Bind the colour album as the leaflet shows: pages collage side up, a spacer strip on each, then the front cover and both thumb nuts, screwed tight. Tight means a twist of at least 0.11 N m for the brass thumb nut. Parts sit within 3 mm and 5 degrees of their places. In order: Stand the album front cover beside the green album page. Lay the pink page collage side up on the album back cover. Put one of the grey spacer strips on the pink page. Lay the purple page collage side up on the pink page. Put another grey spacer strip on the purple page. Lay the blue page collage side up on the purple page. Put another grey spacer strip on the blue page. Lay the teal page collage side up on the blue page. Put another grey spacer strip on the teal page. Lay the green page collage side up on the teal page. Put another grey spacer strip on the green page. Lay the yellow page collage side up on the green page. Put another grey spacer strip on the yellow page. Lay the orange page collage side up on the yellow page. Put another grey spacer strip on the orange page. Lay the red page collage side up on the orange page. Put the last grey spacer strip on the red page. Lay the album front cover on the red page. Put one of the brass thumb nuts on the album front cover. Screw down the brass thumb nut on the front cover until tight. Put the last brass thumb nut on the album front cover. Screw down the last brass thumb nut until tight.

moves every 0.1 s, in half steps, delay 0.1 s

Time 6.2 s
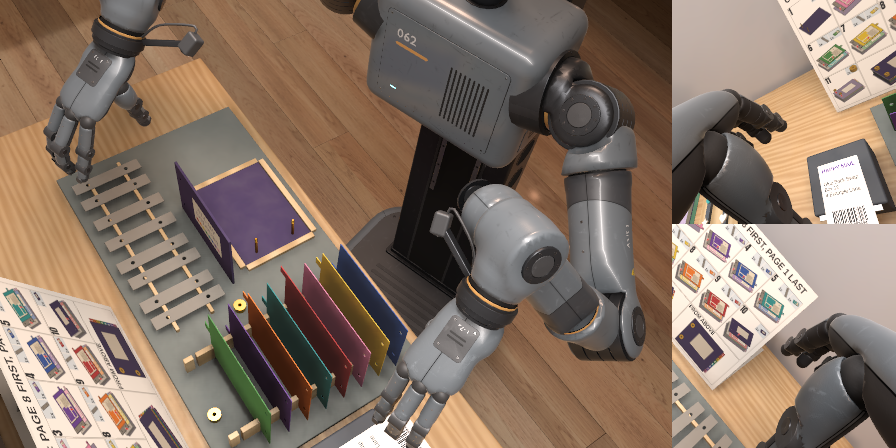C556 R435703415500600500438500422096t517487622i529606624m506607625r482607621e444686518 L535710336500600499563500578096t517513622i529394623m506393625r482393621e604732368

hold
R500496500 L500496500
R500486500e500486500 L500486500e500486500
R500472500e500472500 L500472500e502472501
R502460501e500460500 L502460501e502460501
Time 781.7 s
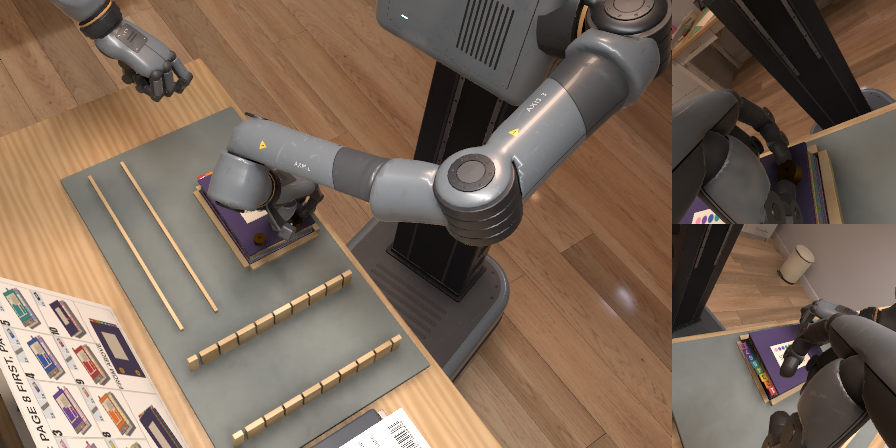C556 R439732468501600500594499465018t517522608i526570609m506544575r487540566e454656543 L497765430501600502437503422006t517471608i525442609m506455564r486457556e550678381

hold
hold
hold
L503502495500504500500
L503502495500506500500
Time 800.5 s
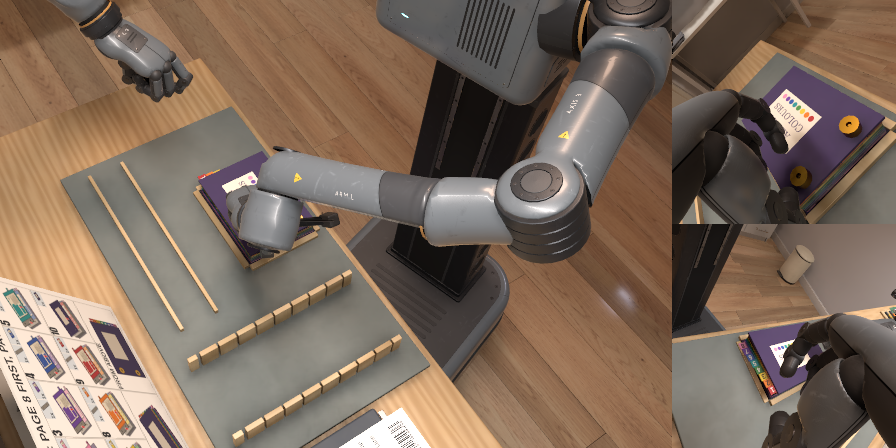C556 R439732468501600500594499465018t517522608i526570609m506544575r487540566e454656543 L485755414498600502536503407018t517478608i526430609m506456575r487460566e567663366

L552460444
L550460443e560472479
L549460443e557468484
L547460442
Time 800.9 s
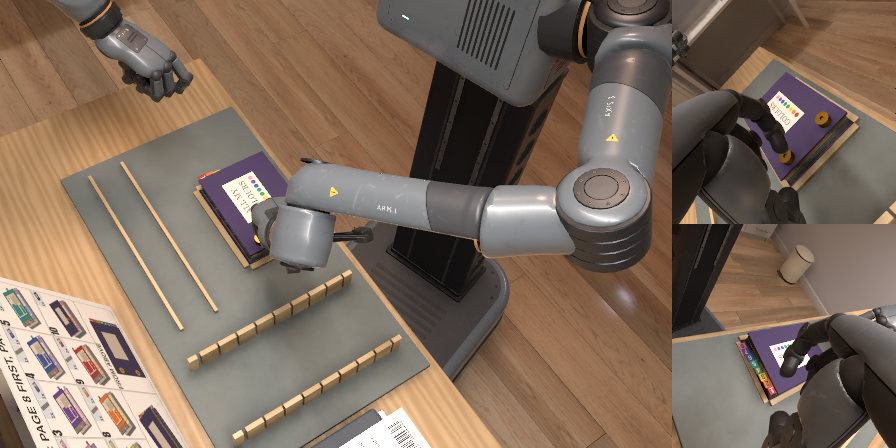C556 R439732467501600500594499465018t517522608i526570609m506544575r487540566e454656543 L495747403498600502536503407018t517478608i526430609m506456575r487460566e578659362

L548462444
L548462444
L546462443
L537466454e539480499
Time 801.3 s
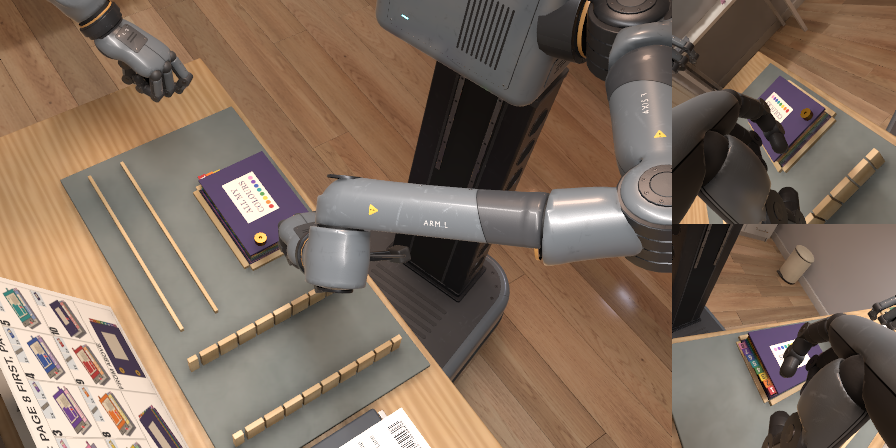C556 R439732468501600500594499465018t517522608i526570609m506544575r487540566e454656543 L506737390498600502536503407018t517478608i526430609m506456575r487460566e594653359

L526476466
L514486480
hold
hold
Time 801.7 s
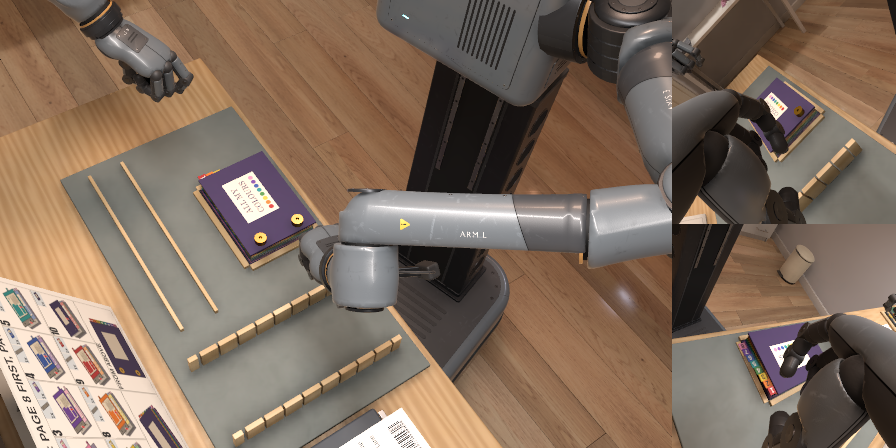C556 R439732468501600500594499465018t517522608i526570609m506544575r487540566e454656543 L511733383498600502536503407018t517478608i526430609m506456575r487460566e598651360

hold
Rt500495500i500505500 Lt500504500i500496500
Rt500489504i501510504 Lt500510503i501490503
Rt500485510i501515511 Lt500514510i501485510
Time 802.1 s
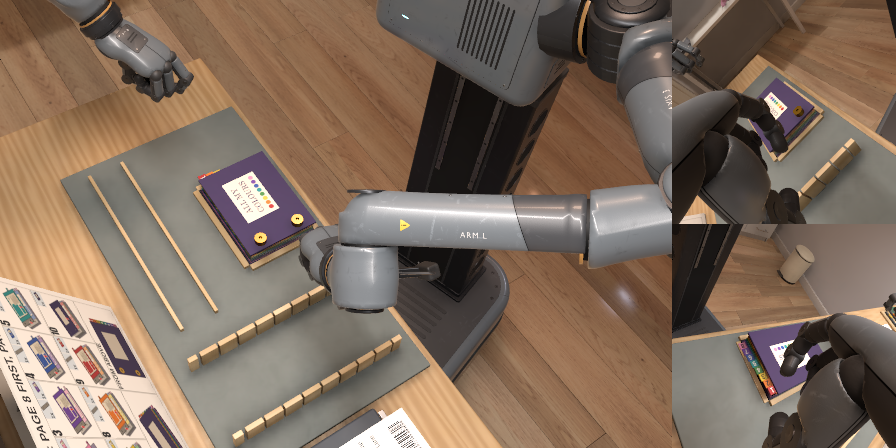C556 R439732468501600500594499465025t517518609i527575610m506544575r487540566e454656543 L511733383498600502536503407025t517482608i526425610m506456575r487460566e598651360

Rt500485514i501513514 Lt500514514i501484515
Rt500484511i501515510 Lt500517511i501487511
Rt500484505i501516504 Lt500517505i501488505
Rt500486500i501514500 Lt500515500i501490501
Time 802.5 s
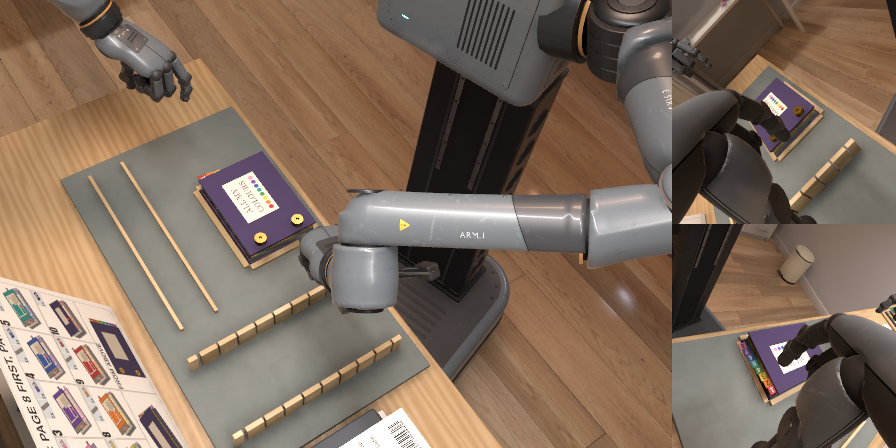C556 R439732468501600500594499465053t517499623i528594624m506544575r487540566e454656543 L511733383499600502536503407052t517501623i528407624m506456575r487460566e598651360

Lt500509499i501491499
Rt500496499 Li501494499
hold
hold
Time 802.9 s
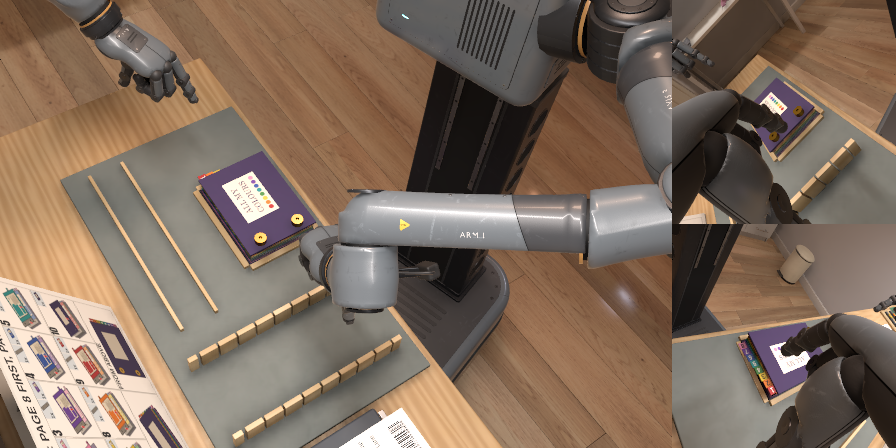C556 R439732468501600500594499465070t517488622i529605624m506544575r487540566e454656543 L511733383498600502536503407070t517513622i529395624m506456575r487460566e598651360

hold
hold
hold
hold
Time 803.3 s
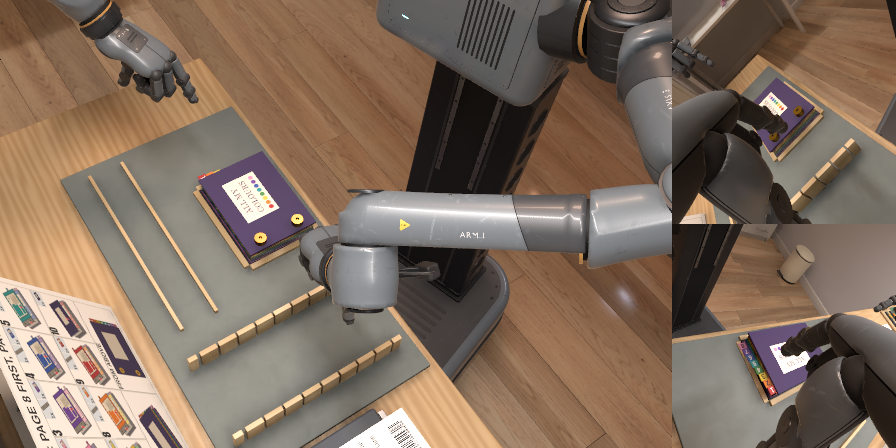C556 R439732468501600500594499465070t517487622i529605624m506544575r487540566e454656543 L511733383498600502536503407070t517513622i529396624m506456575r487460566e598651360

hold
hold
hold
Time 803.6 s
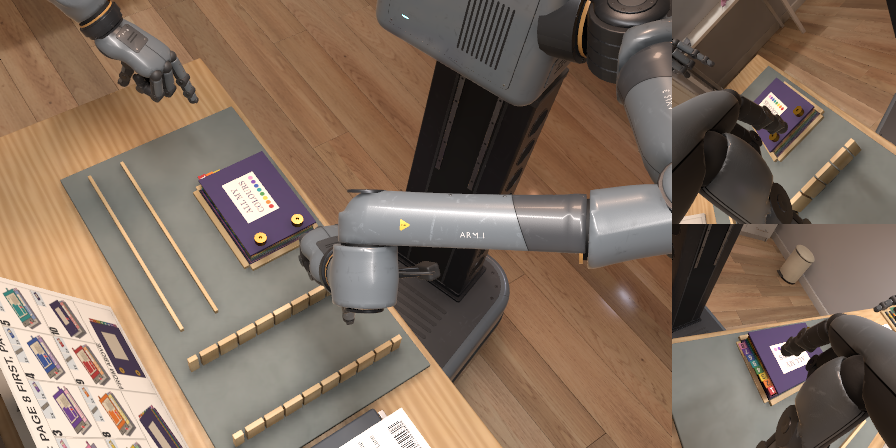C556 R439732468501600500594499465070t517487622i529605624m506544575r487540566e454656543 L511733383499600502536503407070t517513622i529396624m506456575r487460566e598651360

hold
hold
hold
hold
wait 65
done
